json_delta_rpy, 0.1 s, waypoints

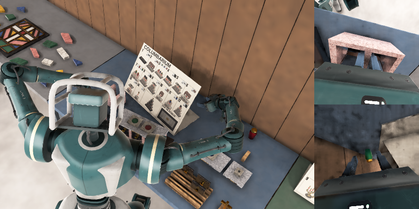R 593 -387 64, 51 59 -63, -76 65 0, 56. L 405 192 60, 0 0 -100, 50 86 0, 14. Base. Camera -551 -299 1308, 65 9 -75, 19 -98 4

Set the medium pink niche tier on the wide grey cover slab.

{"right": {"position": {"x": 15.8, "y": 13.2, "z": -10.0}, "rotation": {"roll": 1.0, "pitch": -1.0, "yaw": -0.5}, "grip": 0.61}, "left": {"position": {"x": 0.5, "y": -0.6, "z": 0.2}, "rotation": {"roll": -0.2, "pitch": 0.0, "yaw": -0.1}, "grip": 0.00}, "base": {"forward": 0.3, "left": -0.2, "turn_left": 0.0}}
